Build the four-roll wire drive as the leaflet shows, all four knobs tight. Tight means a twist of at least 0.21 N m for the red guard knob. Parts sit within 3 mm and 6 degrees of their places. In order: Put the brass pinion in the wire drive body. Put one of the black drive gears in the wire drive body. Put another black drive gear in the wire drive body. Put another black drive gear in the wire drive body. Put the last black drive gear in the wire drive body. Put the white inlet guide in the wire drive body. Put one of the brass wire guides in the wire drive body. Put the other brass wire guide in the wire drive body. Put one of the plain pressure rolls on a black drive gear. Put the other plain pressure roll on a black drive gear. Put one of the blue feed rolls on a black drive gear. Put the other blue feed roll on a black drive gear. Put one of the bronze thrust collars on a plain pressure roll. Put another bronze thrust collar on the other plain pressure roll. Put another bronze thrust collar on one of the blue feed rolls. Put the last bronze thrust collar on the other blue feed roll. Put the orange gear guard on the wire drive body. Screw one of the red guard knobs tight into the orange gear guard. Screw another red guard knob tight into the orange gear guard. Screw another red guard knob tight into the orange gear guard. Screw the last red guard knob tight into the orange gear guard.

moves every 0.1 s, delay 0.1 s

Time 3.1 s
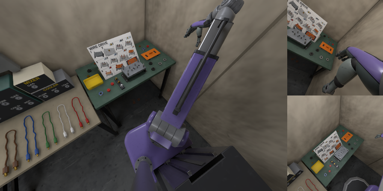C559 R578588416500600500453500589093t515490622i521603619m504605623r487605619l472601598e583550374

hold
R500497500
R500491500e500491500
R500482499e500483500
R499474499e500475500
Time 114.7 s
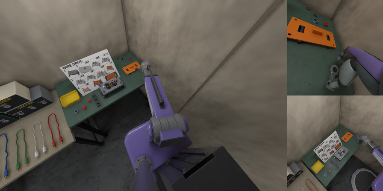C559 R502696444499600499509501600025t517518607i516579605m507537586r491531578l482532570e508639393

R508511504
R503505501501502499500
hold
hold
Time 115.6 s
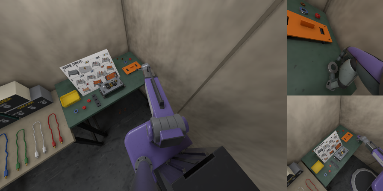C559 R504702445500600500514500599025t517518607i516579605m507537586r491531578l482532570e508645393

R500505499
R500502499
hold
hold
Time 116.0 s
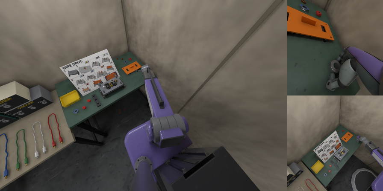C559 R504704445500600500514500599024t517518607i516578605m507537586r491531578l482532570e508647393

Rt500503499i500497500
Rt500504498i500495500
Rt500504498i500495500
Rt501504498i501495500
Rt501504499i501495500
Ri500499500
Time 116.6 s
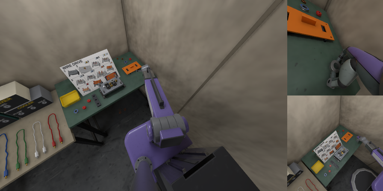C559 R504704445500600500514500599017t517523604i517573606m507537586r491531578l482532570e508647393

Rt500503499i501496498m500499500r500500498
Rt500507498i501492496m500498496r501499496l501500497
Rt500509497i502489495l502499496
Rm500498496r500499496
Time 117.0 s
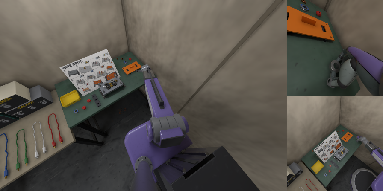C559 R504704445500600500514500599015t517524604i517572605m507535583r492530576l482532567e508647393

Rt500510497m500498496r500499496l502500496
R500498500500501499500i501490497m500498496r500499496l501500496
R498491498m500499496r500499496l501499496
R492483495500502500500m500499496r500499496l501499496
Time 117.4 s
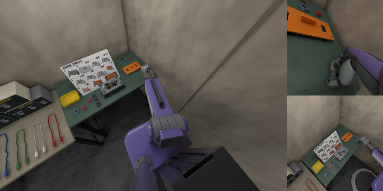C559 R504703445501600500515500599013t517524605i517571605m507533579r492529572l483531562e507646393

R477477487500505500500t501510496m500499496r500499496
R461476479500509500500m500499496r500499496l500500498
R448477472500512500500m500499496r500499496l500500498
R443478470500514500500
